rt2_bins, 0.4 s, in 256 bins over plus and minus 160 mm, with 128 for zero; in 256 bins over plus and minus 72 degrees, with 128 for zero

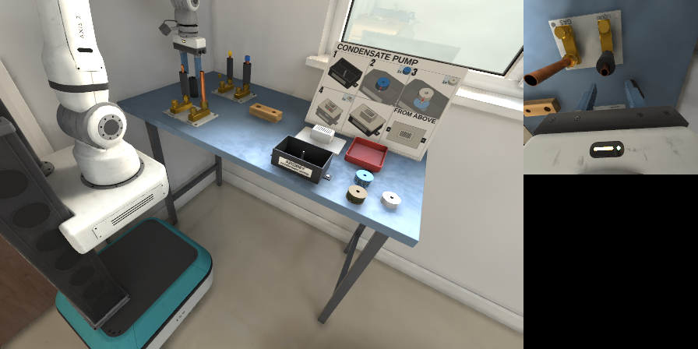R 456 62 925, 0 0 -100, 0 100 0, 52. Camera -177 -624 1222, 67 36 -64, 54 -84 9

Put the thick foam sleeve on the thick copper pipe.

0 156 159 116 128 128 128 124
